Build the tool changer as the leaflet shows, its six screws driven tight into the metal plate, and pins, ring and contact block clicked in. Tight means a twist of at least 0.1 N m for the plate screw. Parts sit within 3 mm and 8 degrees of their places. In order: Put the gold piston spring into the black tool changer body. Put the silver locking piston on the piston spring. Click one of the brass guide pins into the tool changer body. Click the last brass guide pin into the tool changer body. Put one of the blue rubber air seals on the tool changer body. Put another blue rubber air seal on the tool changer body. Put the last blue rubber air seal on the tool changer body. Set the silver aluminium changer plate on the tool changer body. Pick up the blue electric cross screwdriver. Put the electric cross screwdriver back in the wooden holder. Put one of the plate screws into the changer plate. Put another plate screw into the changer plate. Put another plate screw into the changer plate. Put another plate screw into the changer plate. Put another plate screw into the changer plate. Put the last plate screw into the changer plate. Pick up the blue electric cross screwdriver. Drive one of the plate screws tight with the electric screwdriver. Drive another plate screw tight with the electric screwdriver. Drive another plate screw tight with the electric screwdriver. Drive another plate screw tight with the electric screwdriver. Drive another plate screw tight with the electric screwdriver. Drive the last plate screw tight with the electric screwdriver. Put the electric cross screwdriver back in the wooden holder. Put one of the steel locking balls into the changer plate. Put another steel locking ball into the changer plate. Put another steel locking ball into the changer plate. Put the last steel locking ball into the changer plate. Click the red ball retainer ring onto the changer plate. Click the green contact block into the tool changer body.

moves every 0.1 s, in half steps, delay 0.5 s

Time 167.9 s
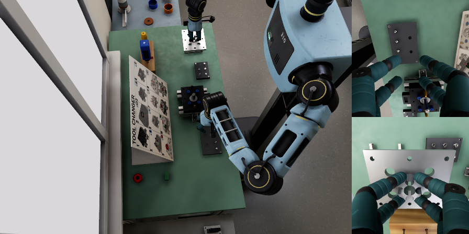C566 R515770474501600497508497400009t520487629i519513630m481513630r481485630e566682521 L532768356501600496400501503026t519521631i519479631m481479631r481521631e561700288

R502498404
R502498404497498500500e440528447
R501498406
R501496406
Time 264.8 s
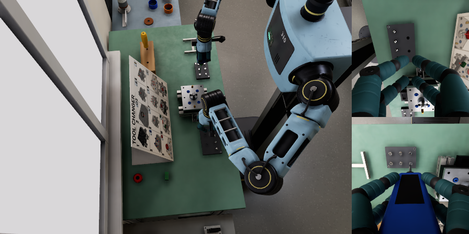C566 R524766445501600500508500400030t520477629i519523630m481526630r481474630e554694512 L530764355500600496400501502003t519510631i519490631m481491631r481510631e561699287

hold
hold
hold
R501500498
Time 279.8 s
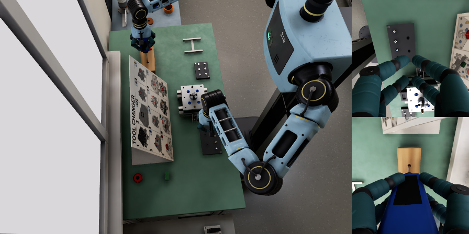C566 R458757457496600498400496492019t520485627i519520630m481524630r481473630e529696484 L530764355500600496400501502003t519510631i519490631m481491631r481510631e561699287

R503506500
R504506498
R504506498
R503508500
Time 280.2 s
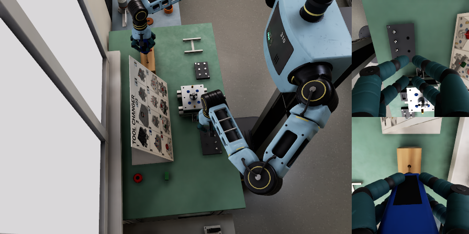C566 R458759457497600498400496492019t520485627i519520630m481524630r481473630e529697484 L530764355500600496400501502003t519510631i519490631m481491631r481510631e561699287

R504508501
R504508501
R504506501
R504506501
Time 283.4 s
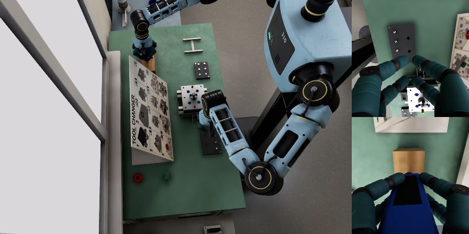C566 R458773457496600498400496492018t520485628i519519630m481524630r481473630e529701478 L530764355500600496400501502003t519510631i519490631m481491631r481510631e561699287

Rt500502500i500492498m500491498r500509498
Rt500499500i500501500m500501500r500499500
Rt500497500i500503500m500503500r500497500
Rt500493500i500506500m500505500r500495500
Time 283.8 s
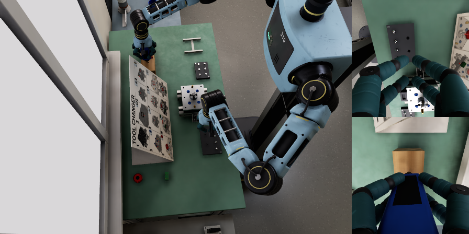C566 R458773457497600498400496492018t520485628i519519630m481524630r481473630e529701478 L530764355500600496400501502003t519510631i519490631m481491631r481510631e561699287

R502500501t499476502i500520500m500518500r500482500
Rt499471502i500522500m500521500r500479500
Rt499471501i500515501m500520500r500480500
Rt499490500i500506500m500514499r500486499
Rt499502500m500509499
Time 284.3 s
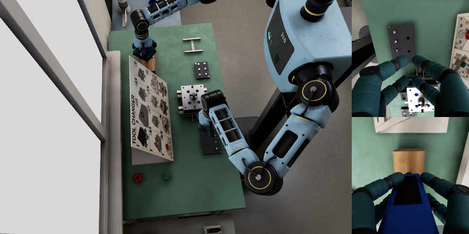C566 R458773457496600498400496492025t520482628i519523630m481528630r481470630e529701478 L530764355500600496400501502003t519510631i519490631m481491631r481510631e561699287

Rt500507501i500499500m500504500r500496500
Rt500505501m500501500r500500501
Rm500498501r500502501
Rm500496501r500504501
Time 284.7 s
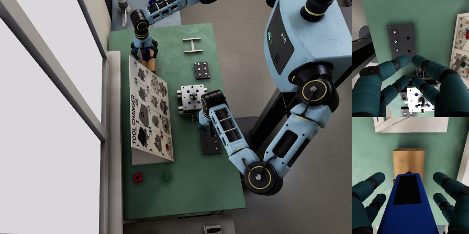C566 R458773457496600498400496492074t519452630i519542631m481549630r481449630e529701478 L530764355500600496400501502003t519510631i519490631m481491631r481510631e561699287

Rm500494501r500505500
Rm500494500r500506500
Rm500494500r500506500
Rm500495500r500505500
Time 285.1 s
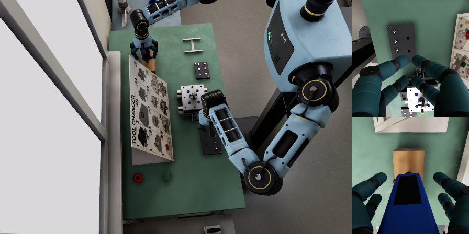C566 R457773457496600498400496492066t519459631i519541631m481552630r481446631e529701478 L530764355500600496400501502003t519510631i519490631m481491631r481510631e561699287

Rm500496500r500504500
hold
hold
R504498501
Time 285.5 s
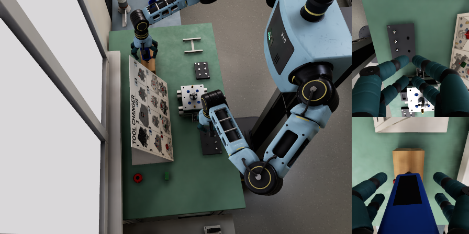C566 R457773457496600498400496492066t519459631i519541631m481546631r481452631e529701478 L530764355500600496400501502003t519510631i519490631m481491631r481510631e561699287

R504488501
R504472501
R503446500m500500501r500500501
R504422501m500498500r500502500
R504402501m500499500r500504500
R510394500
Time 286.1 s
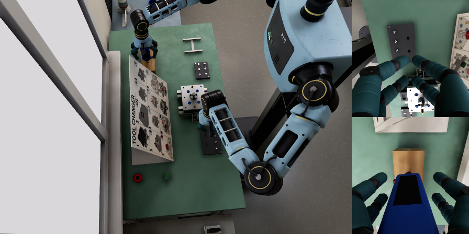C566 R458773457496600498400496492066t519459631i519541631m481542631r481455631e529701478 L530764355500600496400501502003t519510631i519490631m481491631r481510631e561699287

R530402500
R553416500500496497500
R573448500500484497500
R581476498500470497500e535492556
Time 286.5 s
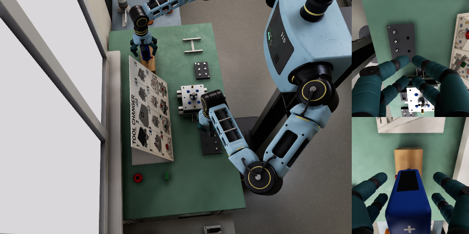C566 R458764457496600498400496492066t519459631i519541631m481542631r481456631e529697483 L530764355501600496400501502003t519510631i519490631m481491631r481510631e561699287

R584496498500460497500
R582504497500454497500
R581506495500454497500
R582508494500454497500
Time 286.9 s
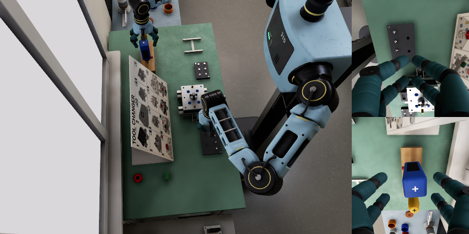C566 R463747457496600498401495491066t519459631i519541631m481541631r481459631e533693493 L530764355501600496400501502003t519510631i519490631m481491631r481510631e561699287

R585508493500454497500
R586508495500454497500
R586510495501452498500
R585514493501452498500
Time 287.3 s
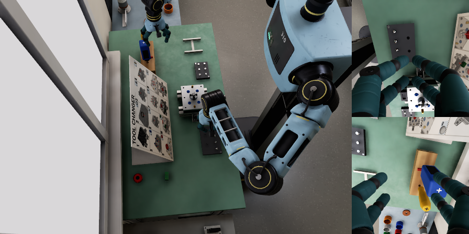C566 R476746457496600497405495468066t519459631i519541631m481541631r481459631e540693502 L530764355501600496400501502003t519510631i519490631m481491631r481510631e561699287

R580522493500454497500
R578528493500454497500
R570540493500454497500
R565550494501454498500
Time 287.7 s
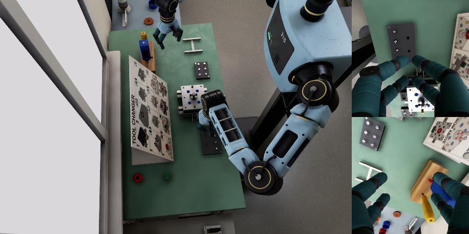C566 R490747456497600497418496444066t519459631i519541631m481541631r481459631e547692509 L530764355501600496400501502003t519510631i519490631m481491631r481510631e561699287

R560556493501454498500
R558560493500454500500
R556562492500454500500
R556562489500454500500e507510500
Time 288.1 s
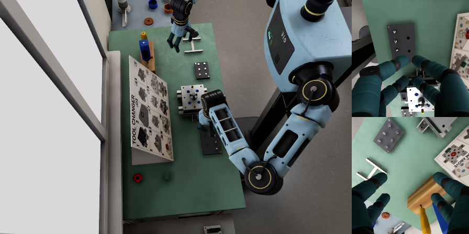C566 R503751454498600497437496423066t519459631i519541631m481541631r481459631e553691513 L530764355501600496400501502003t519510631i519490631m481491631r481510631e561699287

R556562489500454500500
R556562489500454500500
R554562491500454500500
R554562491500456500500
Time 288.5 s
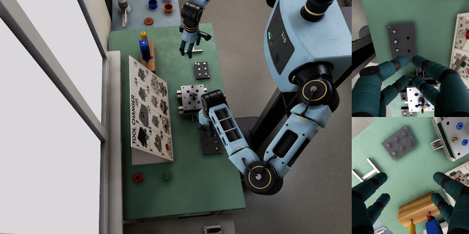C566 R513761453499600497461497408066t519459631i519541631m481541631r481459631e556693514 L530764355500600496400501502003t519510631i519490631m481491631r481510631e561699287

R553562492501466498500
R552560491500478500500
R549554492
R543546492
